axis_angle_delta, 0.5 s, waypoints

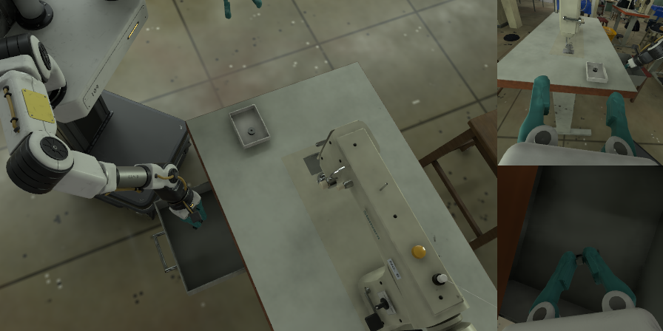R 488 -259 694, 51 -13 -85, -26 -97 0, 9. L 396 263 926, 68 -71 -21, -74 -66 -13, 72. Camera 672 -521 1850, -9 37 -93, 93 37 5

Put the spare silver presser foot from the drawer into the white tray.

right position: -2.0 5.3 9.7; rotation: 0.00 -0.05 1.00 3.3; gripper: 0.0
left position: 0.0 0.0 0.0; rotation: 0.65 -0.28 0.71 0.1
